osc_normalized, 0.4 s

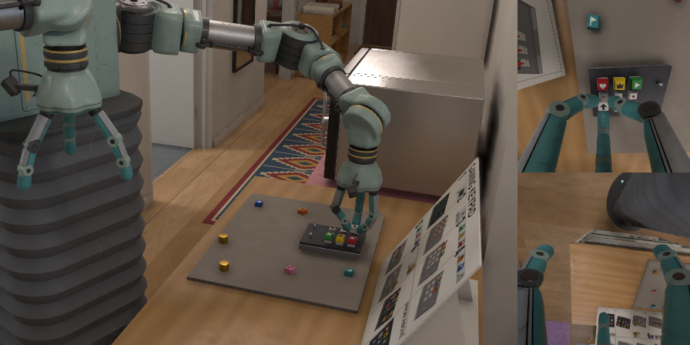R 353 -144 320, 0 0 -100, 0 100 0, 142, tips 0 -82 147, 71 41 147, -71 41 147. L 506 430 67, 0 0 -100, -61 -79 0, 14, tips 0 15 147, 15 -8 146, -12 -7 146. Base. Camera 1136 -648 690, -59 71 -38, 76 65 4

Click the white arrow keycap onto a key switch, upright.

[0.000, 0.000, 0.000, 0.000, 0.000, 0.000, -1.00, 0.000, 0.000, 0.000, 0.000, 0.000, 0.000, 0.000, 0.000, 0.000, 0.004, -0.002, -0.011, 0.000, 0.000, 0.000, 1.00, 0.000, 0.000, 0.000, -0.004, -0.009, 0.003, 0.001, -0.006, 0.000, 0.000, 0.000, 0.000]
